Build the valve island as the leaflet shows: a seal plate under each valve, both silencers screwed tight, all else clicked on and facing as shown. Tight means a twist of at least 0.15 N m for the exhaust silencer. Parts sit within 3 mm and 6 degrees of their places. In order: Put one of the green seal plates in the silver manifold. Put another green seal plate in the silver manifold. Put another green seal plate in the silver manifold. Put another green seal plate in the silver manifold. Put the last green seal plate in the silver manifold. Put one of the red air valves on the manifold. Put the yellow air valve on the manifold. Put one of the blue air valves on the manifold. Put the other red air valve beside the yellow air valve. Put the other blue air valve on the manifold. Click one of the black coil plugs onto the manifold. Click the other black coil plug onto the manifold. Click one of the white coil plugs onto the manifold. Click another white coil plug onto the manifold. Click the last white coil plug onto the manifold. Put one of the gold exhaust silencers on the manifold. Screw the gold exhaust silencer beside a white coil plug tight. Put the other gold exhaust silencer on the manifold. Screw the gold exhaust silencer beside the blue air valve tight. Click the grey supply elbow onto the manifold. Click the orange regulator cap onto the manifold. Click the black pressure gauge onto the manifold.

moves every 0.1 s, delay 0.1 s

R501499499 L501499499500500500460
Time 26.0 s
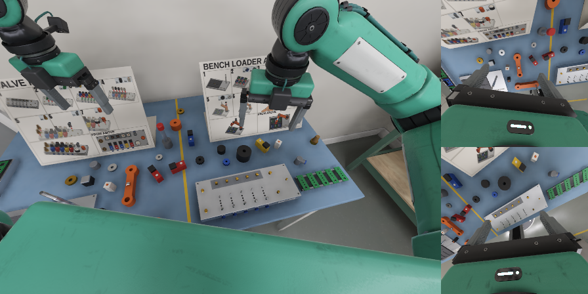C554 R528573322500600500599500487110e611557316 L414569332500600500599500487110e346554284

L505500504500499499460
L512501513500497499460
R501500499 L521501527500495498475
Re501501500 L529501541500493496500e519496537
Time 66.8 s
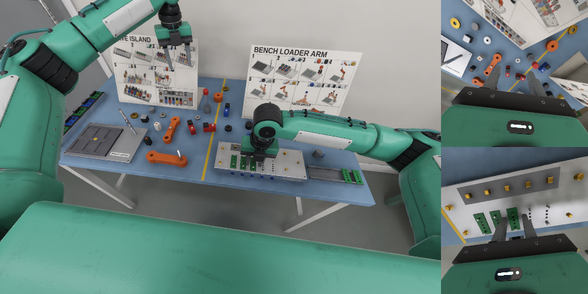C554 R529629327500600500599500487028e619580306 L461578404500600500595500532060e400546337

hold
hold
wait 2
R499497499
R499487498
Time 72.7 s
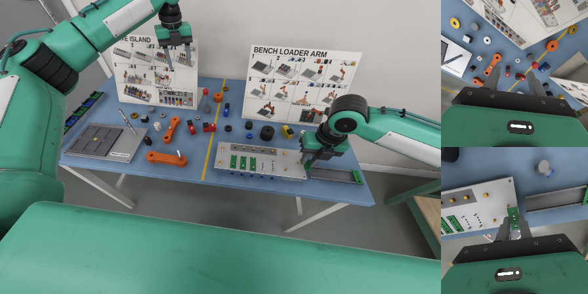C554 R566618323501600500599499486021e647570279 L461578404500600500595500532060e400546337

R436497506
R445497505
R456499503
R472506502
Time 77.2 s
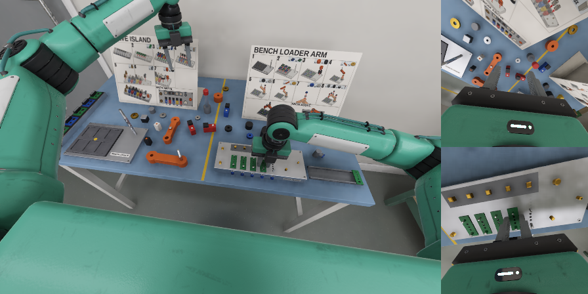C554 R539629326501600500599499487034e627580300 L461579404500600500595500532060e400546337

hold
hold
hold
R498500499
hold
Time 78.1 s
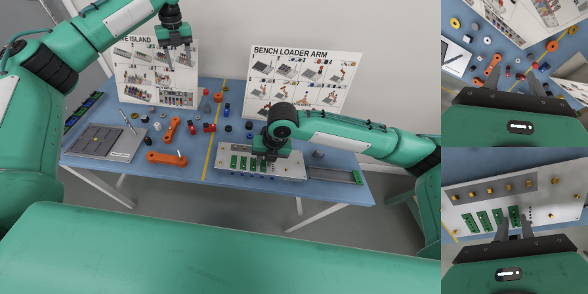C554 R539624325500600500599500487031e628578300 L461579404500600500595500532060e400546337

R526483496500500500497
R543491494
R557498492
R565500491
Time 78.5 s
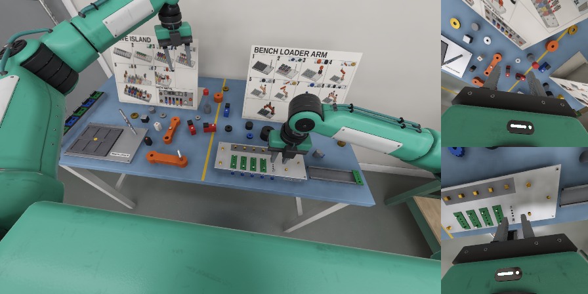C554 R555619323500600501599500487028e641574287 L461579404500600500595500532060e400546337

R567500491e540485440
R566499492e535482439
R566500492500501500500
R566501492
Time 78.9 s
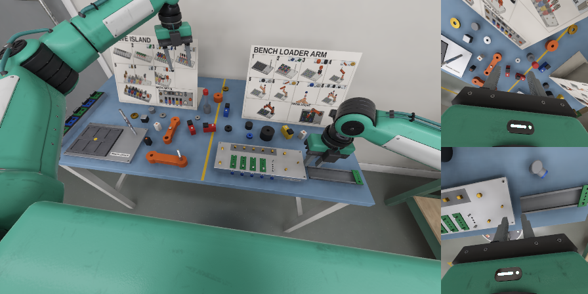C554 R580620321500600501599500487028e653569267 L461578404500600500595500532060e399546337

R565501492
R565501493
R561501493
R552502494
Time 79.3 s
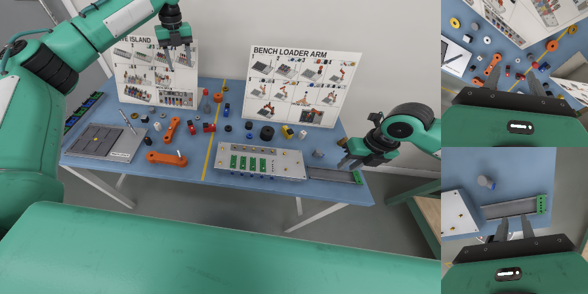C554 R612621318499600500599501486028e661562238 L461579405500600500595500532060e399546338

R539506495
R523513496
R511516497
R503513499
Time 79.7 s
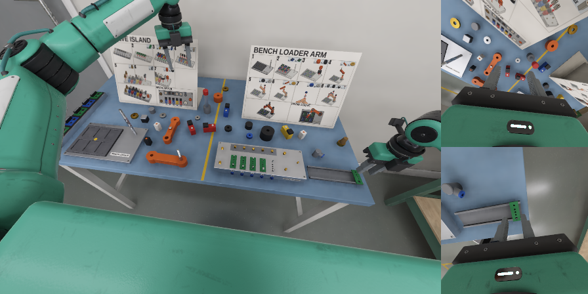C554 R623626316499600500599501486028e661560231 L461579405500600500595500532060e399546338

R500507499
R499502499
hold
hold
hold
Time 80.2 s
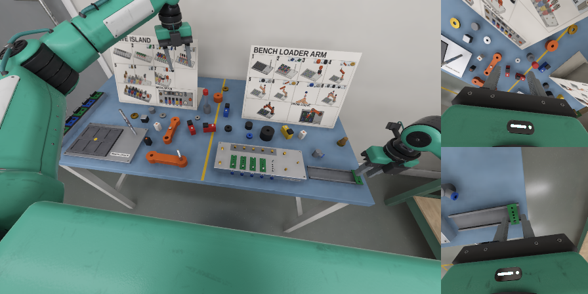C554 R624628316500600500599500486028e662560231 L461579405500600500595500532060e399546338

R499499500
R498499500
hold
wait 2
R497506500
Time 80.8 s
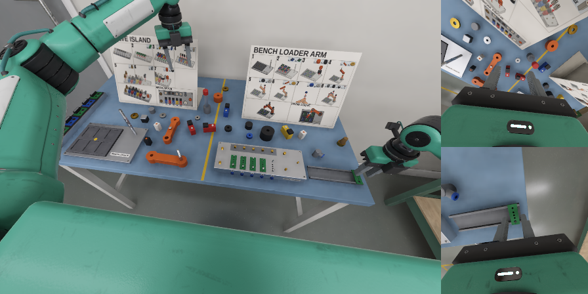C554 R624628316500600500599500486028e662560231 L461579405500600500595500532060e399546338

R497514501
R498514500
R499509500
R499504499
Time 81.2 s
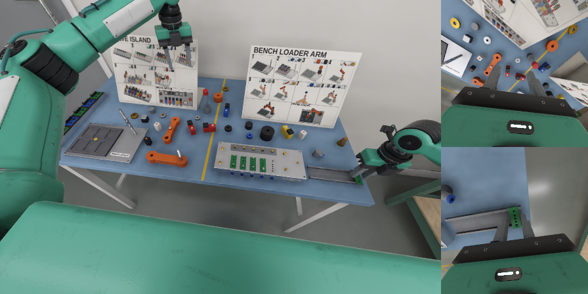C554 R623633316500600500599500486028e661562233 L461579405500600500595500532060e399546338

hold
hold
R500498499500500500483
hold
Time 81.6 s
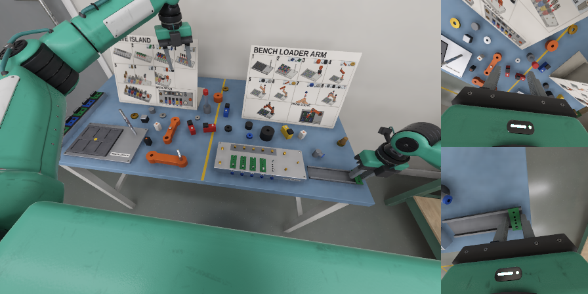C554 R623634316500600500599500486028e661562233 L461579405500600500595500532060e399546338

hold
hold
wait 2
R497487500 L500507493500500500476
R493475500 L501516486500499500500
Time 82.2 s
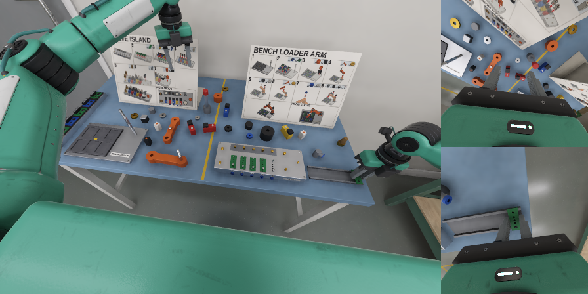C554 R623632317500600500599501486021e661562233 L461580404500600500595500532052e399547337

R480469501 L503528477500498500500
R465470503e499500521 L505537469500498500500
R449478505 L506543464500498500500
R439488507 L506545462500497499500
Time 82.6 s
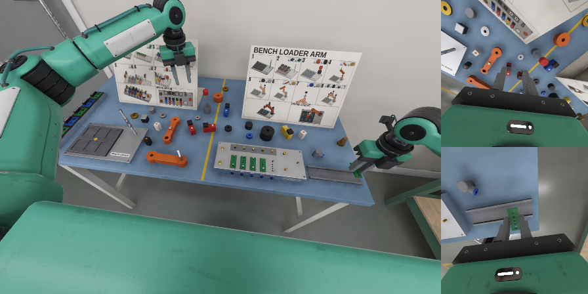C553 R609621318500600501599500486021e661562240 L464595392500600500594500535036e392555335

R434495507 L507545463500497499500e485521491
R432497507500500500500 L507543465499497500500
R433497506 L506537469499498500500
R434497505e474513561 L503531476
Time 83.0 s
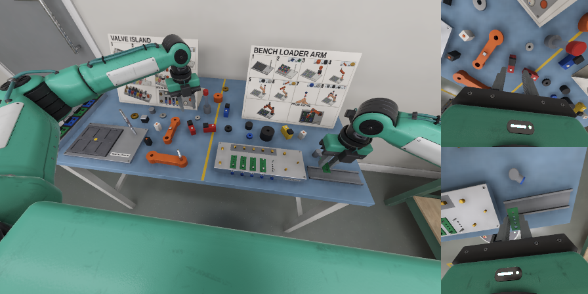C554 R581619321500600500599500486021e654569264 L467613377500600500592500539036e386564331

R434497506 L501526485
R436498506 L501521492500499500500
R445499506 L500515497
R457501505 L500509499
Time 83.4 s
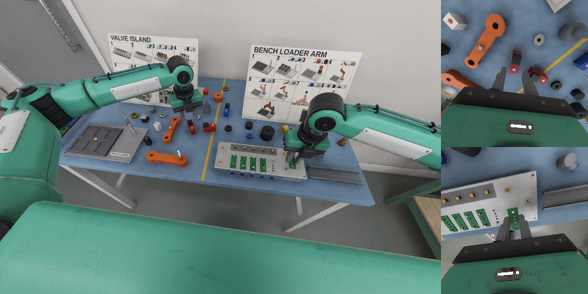C554 R555618324500600500599500486021e640573288 L467622373500600500592500540036e385568329

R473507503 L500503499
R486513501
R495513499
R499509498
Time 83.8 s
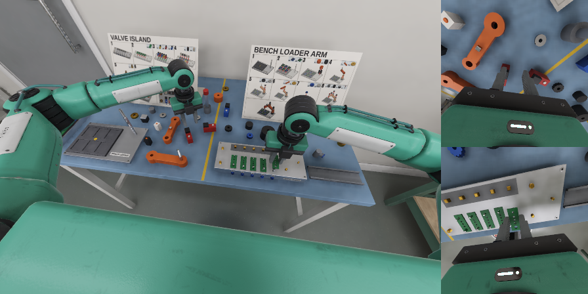C554 R547623325500600500599500486021e634577294 L467623373500600500592500540036e385569329

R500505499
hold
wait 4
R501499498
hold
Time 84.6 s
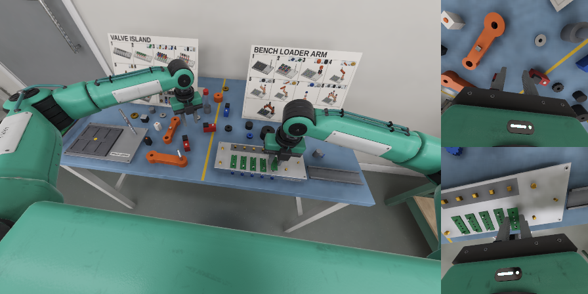C554 R547624325500600500599500486021e634578294 L467623373500600500592500540036e385569329

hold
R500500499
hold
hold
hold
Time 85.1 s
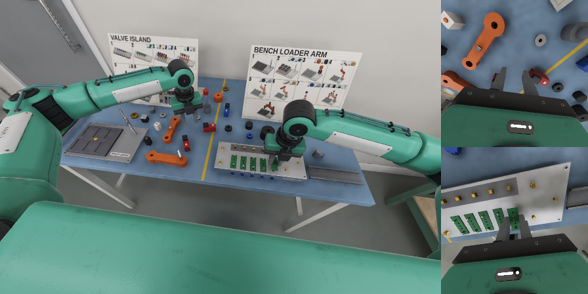C554 R547624325500600500599500486021e634578294 L467623373500600500592500540036e385569329

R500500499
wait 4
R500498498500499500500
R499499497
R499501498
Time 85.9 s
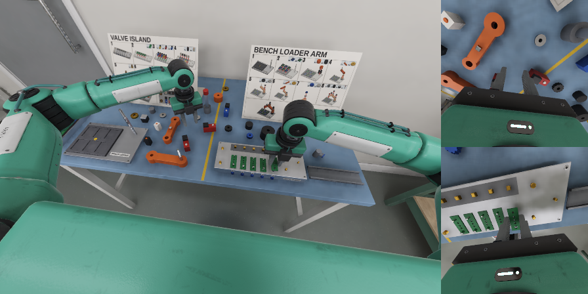C554 R547624324500600500599500487021e634578294 L467623373500600500592500540036e385569329

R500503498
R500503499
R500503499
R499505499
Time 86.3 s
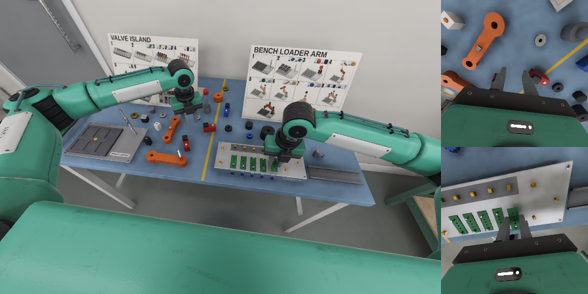C554 R547626324500600501599500487021e634578293 L467623373500600500592500540036e385569329

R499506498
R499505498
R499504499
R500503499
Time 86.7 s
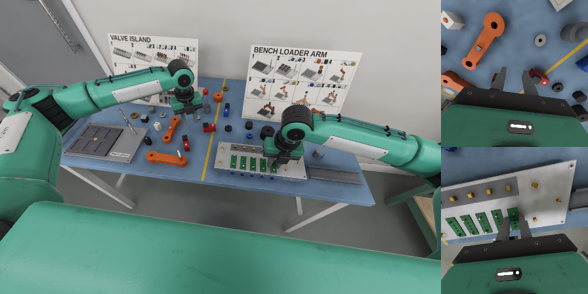C554 R547628324500600501599500487021e634580293 L467623373500600500592500540036e385569329

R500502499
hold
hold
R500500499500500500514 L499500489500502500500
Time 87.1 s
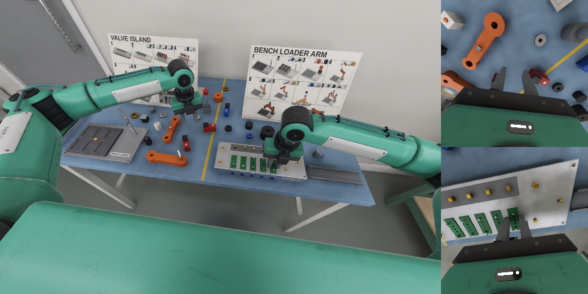C554 R547629324500600500599500487021e634580293 L467623373500600500592500540036e385569329

R500500499500500500506 L497500478500504500500e490498494
L495499466500507500500
L493498459500508500500
R499499499 L493498462500507500500
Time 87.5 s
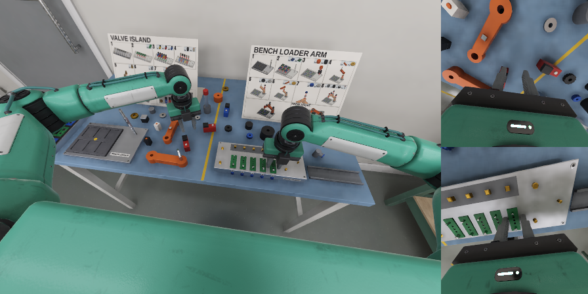C554 R547629324500600500599500487027e634580293 L466624361500600500595500531036e379569325

R500497498 L495498471500505500500
R500489498e499492503 L497500482499503500500
R501481500500501500540 L498501489499502500500
R504477507500505500540
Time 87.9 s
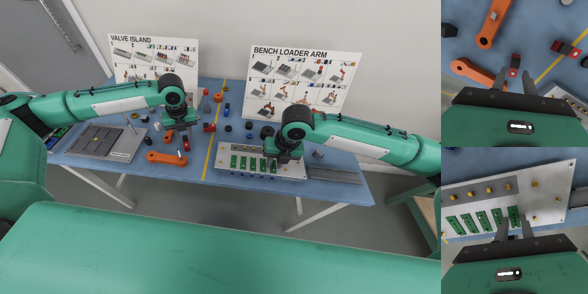C554 R547625324500600500599500486028e634577294 L464624352500600500597500526036e376569322

R509478515500512500540
R517485529500522500520
R524492542500531500500
R528496549500536500500
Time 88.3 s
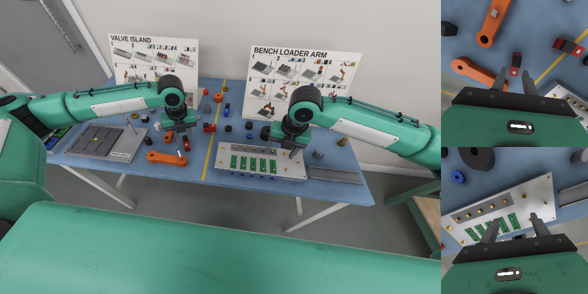C554 R554619336500600500590500457070e636574294 L464624352500600500597500526036e376569322

R529497553501539500500 L500499499
R529497554501540499500e494495508
R528496552500538499500e492493511
R524497544501533500500
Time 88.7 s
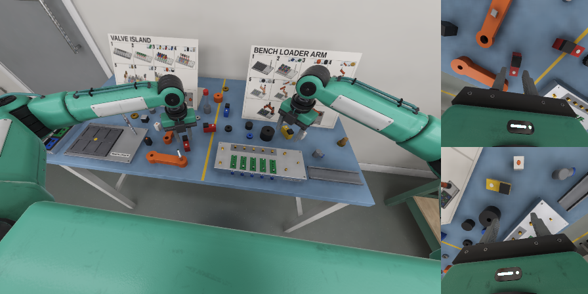C554 R566617359500600499553499415070e634572296 L464624352500600500597500526036e376569322

R519502534501526500500
R513509521501516500500
R506516509501508499500
R502515502
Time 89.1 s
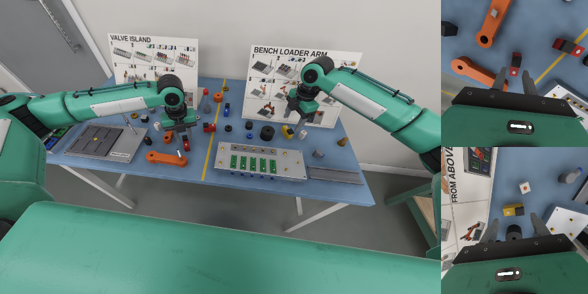C554 R572621369500600499528499404070e631574298 L464624352500600500597500526036e376569322

R500509499
R500503499
hold
hold
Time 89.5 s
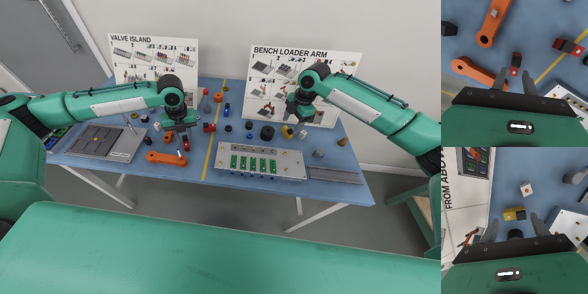C554 R572623369501600500528500404070e631575298 L464624352500600500597500526036e376569322

L501507498
L501514497
L500518497
L500518499
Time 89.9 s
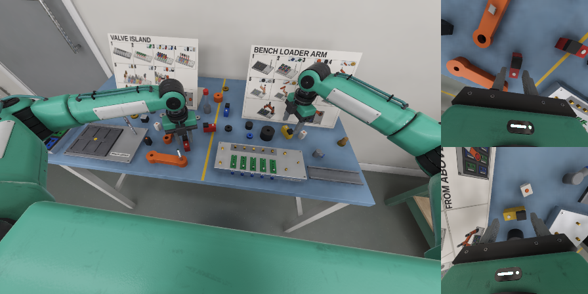C554 R572623369501600500528500404070e631575298 L464628351500600500597500526036e376570322

L500514499
L500507499e502501501
L501503499e500498501
hold
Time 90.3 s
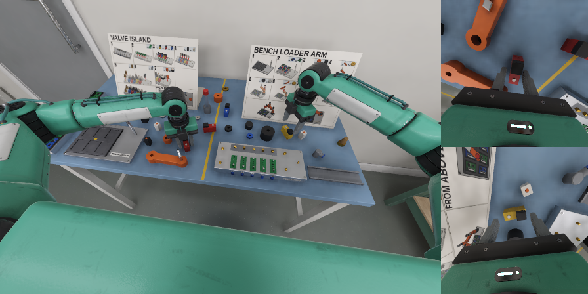C554 R572624369501600500528500404070e631575298 L464633351500600500597500526036e376573322

L500499499
L500499499500499500475
hold
hold
